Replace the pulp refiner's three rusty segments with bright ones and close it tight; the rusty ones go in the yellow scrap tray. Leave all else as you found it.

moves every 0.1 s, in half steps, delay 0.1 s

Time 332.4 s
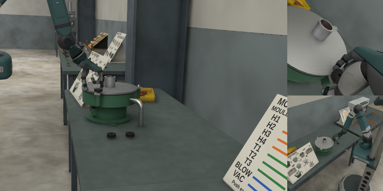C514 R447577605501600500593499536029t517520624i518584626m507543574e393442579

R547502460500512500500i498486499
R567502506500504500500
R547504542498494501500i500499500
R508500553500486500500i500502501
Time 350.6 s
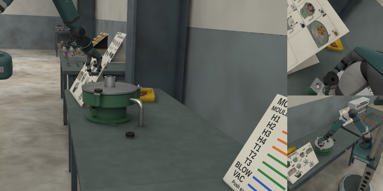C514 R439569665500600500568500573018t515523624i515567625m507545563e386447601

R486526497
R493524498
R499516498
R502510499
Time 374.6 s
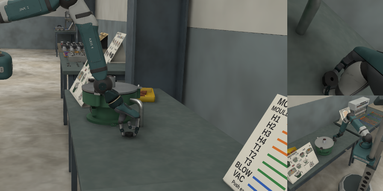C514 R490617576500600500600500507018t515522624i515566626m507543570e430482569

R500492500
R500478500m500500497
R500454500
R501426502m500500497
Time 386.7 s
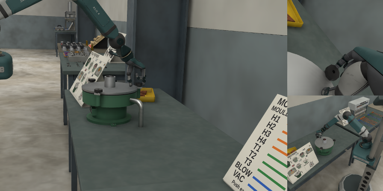C514 R495577643500600500588500547030t516518624i515583626m506543574e412465596

R555502532500500500500i500495500
R517502554500492500500i500499500
R481500557499490498500i500501500
R468498560501488497500i500501500
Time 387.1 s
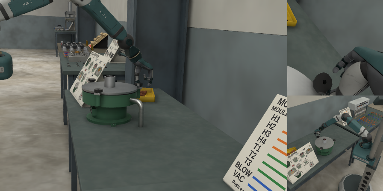C514 R502578648500600499588501548030t507514624i515575625m506543574e416472598

R455498544502492499500t511508501
R441496502500496500500t512514500
R449496458500502500500
R487496440500508500500t502503500
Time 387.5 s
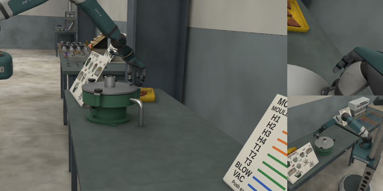C514 R492577653500600500585500552025t517519624i515576625m506543574e412469600

R520500443500510500500t498499500
R535502437499512503500t497498501
R526500440501512502500t497497500i498490499
R512498465i499489499
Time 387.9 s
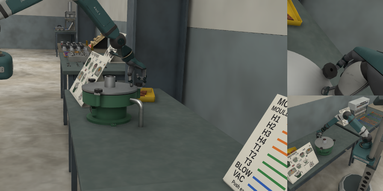C514 R495577642500600500589500546028t516519625i515580625m506543574e412465596

R503500492i500497500
Ri500501501
hold
hold
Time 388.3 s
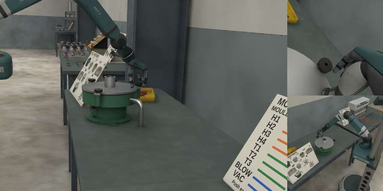C514 R496577639500600500590500544027t515518624i515576626m506543574e413465594

R532500522500498500500
R555502543
R536504553500494500500
R493500552500492500500
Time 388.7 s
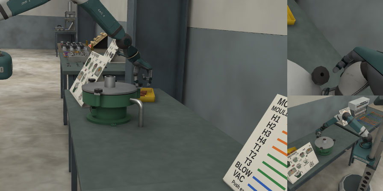C514 R503577645500600500589500545027t515517624i515576626m506543574e416470596

R468494555500490500500
R460494557500490500500t508504501
R447496523501492497500t511510501
R436502478t507511500
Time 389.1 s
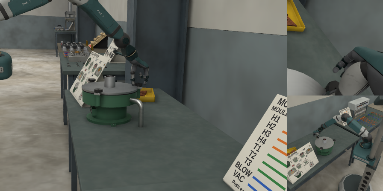C514 R497577655500600500586500552031t514514625i515576626m506543574e414471600

R463500450500504500500t501503500
R508498443501510502500t498499500
R533500442499512503500
R540498433499514503500i498492499
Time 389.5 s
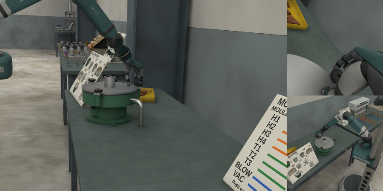C514 R492577647501600500587499549030t516519625i517585626m506543574e411465598

R553496464i498487499
R564496516i500492499
R537506550500496500500i500499500
R495506553499492498500i500501500
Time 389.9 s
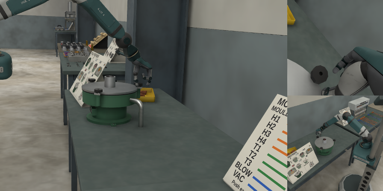C514 R503577644499600500589501545026t515518625i515574625m506543574e415469596

R467502554501488497500i500502500
R459500555502490499500t507502500
R446500526500494500500t510507500
R439500481t507509499
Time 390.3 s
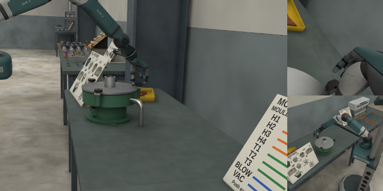C514 R496577654500600500586500551030t514514625i515576625m506543574e414471600

R465498449500504500500t501503500
R507498441500510500500t498500500
R532504440500512500500
R541504435501514502500i497491499
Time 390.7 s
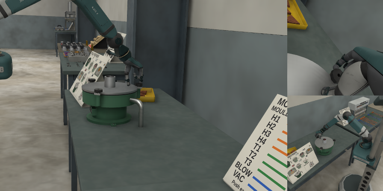C514 R492577647501600500587499549031t516519624i518586626m506543574e411465598

R555502464i497485499
R567498512500502500500
R539500549498494501500i500499500
R499500558500492500500
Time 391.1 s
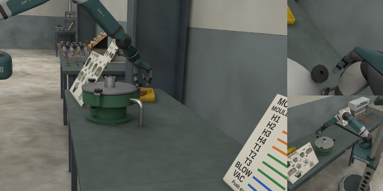C514 R503577644500600500589500545025t515518624i515573625m506543574e416470596

R473496556502490499500i500502501
R467496558501488497500t508501501
R473496545497488497500t517502502i500501500
R482492520493486494500t527507503i500501500
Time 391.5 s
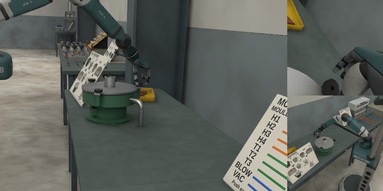C514 R499578653501600499585500552036t491509621i515576626m506543574e415472600

R493494494489480489500t525515501
R499500470483474485500t506503500i500499500
R497500465481470484500t497499500i500501500
R493500471480470482500t494498500
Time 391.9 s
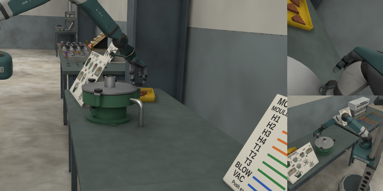C514 R497577652510599491575499566027t521518624i515576625m506543574e413470601

R496502478484476487500t493499500i500501500
R500504483488484492500t497505500i500495500
R501502491494492496500
R499500498t500505500i500495500
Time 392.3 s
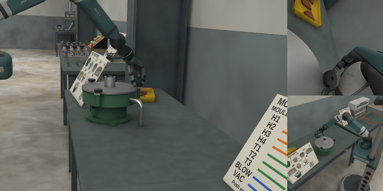C514 R497577648521596483564500577025t515519624i515575626m506543574e412468599

R499500503t500504500i500494500
Rt500504500i500494500
Rt500501500i500499500
Rt502516496i502484495m500501499
Rt504532489i505468488m500500497
Rt505543480i507457478m500500497
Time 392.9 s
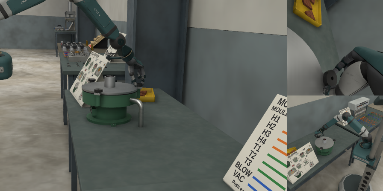C514 R496577648521596483564500577019t515523624i515570626m506543573e412467599

R500498500504508505500m500500497
R498498501510518509500t504542480i505457478m500500497
R502498499517532517500t504541481m500500497
R504500499526544522500m500500497
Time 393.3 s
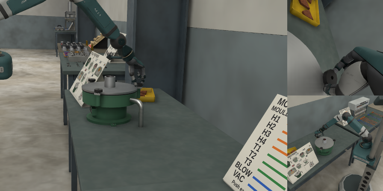C514 R496577648517597485569500573016t515526624i516569625m506543569e413468599

R505500496532554522500t506535485i505462483m500500497
R504500494536558520500t509534487i504465485m500500497
R503500492537556518500t513538484i505462482m500500497
R503500490536552514500t517541481i506459479m500501498
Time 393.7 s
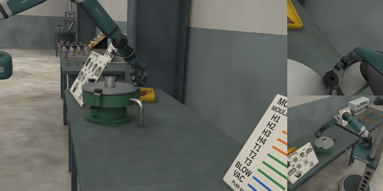C514 R496577648499600504590499544015t506526623i517568625m506543566e413468598

R503500490530540510500m500501498
R501500491519528505500t522540481m500501499
R501500491510514503500t525540481
R501500491504506500500
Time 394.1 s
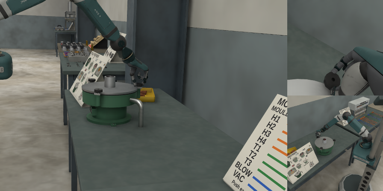C514 R496577649496597525599500517012t500529621i517567625m506545563e413467597

Rt527540481
hold
Rt519531489i503467486
Rt508511498i500488497
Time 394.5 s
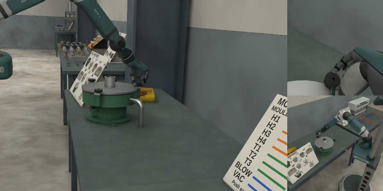C514 R496577649496596526599500515013t501529621i517568625m506545563e413467597

Rt500499500i500501500
Rt499497500i499503500
Rt500495500i499504500
Rt508483502i499514500m500499505
Rt511485502i498515499m500498507
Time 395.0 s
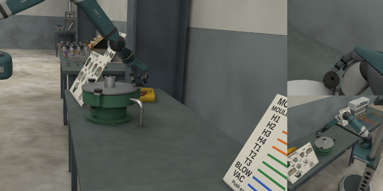C514 R496577648496596527599500514018t500526621i518572626m506545563e413467596

Rt511491502i498508499m500498507
Rt507498501i498499500m500500506
Rt504500501i499496500m500501504
Rt503500500m500501503
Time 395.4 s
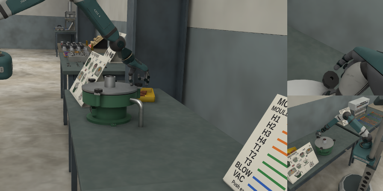C514 R497577648497596527599500514036t512512624i515584625m506543571e414467596

hold
hold
R502488499
R500472500t500499500i500502500
R491454495497496499500
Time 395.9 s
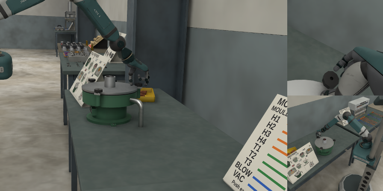C514 R497576648497596527599500514035t515512624i515581625m506543574e413467596

R477444485493492498500t500494500i500506500
R453438473486482497500
R430440463481476495500t500495500i500504500
R417442457478472494500t500497500i500503500
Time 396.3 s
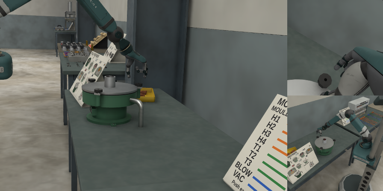C514 R492566644497598522598499520042t515508624i515586625m506544574e407458593

R415444458478470494500t500497500
R425452463479472495500
R436460469482476498500
R453472478487484499500
